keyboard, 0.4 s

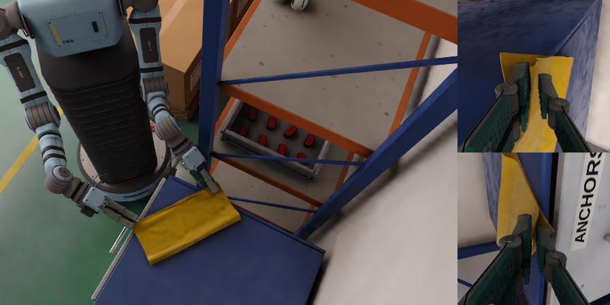R -192 1235 320, 83 41 -38, -37 91 17, 4. L 51 1234 431, 60 55 -58, 40 -83 -39, 9. Camera 2367, 8 91 41, 100 -8 0

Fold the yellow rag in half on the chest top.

R> d1 r5 z12 L> d1 r5 s1 q2 j1 z7
